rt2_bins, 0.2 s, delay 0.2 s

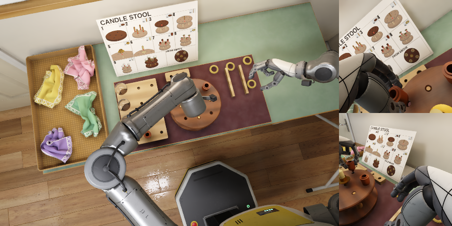R 590 -220 202, -20 54 -82, 94 34 0, 48, tips 13 19 134, 25 83 136, 6 83 135, -11 44 71. L 663 86 166, 1 4 -100, -100 0 -1, 25, tips 15 -29 134, 26 -69 135, 6 -71 136, -11 -46 60. Base. Camera 423 217 1087, 17 -6 -98, -30 -95 0

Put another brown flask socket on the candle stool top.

0 128 128 128 128 128 128 137 128 128 128 128 128 128 128 128 128 128 128 128 127 129 126 130 128 128 230 128 128 128 128 128 128 128 128 128 128 128 128 128 128 128
